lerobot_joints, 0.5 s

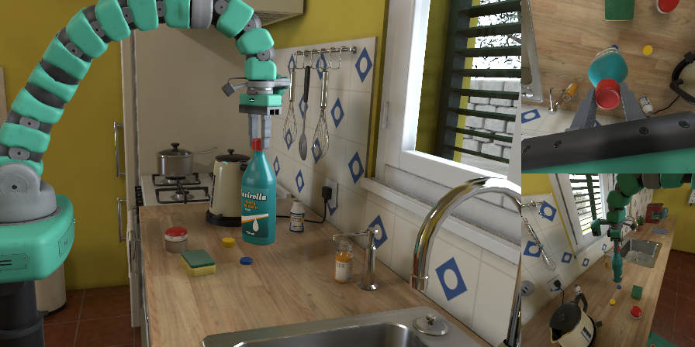R joints -8 11 12 14 -21 29 -27, 604 -95 324, 1 -2 -100, -39 92 -2, 34. Torso joints 442. Camera 291 -1172 496, 28 94 -22, 96 -28 3
{"j1.pos": -8.2, "j2.pos": 10.6, "j3.pos": 11.8, "j4.pos": 14.3, "j5.pos": -20.9, "j6.pos": 29.4, "j7.pos": -27.5, "grip.pos": 31, "t1.pos": 441.9}

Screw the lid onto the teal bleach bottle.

{"j1.pos": -3.9, "j2.pos": 4.7, "j3.pos": 12.8, "j4.pos": 21.3, "j5.pos": -25.5, "j6.pos": 26.7, "j7.pos": -36.3, "grip.pos": 22, "t1.pos": 442.0}
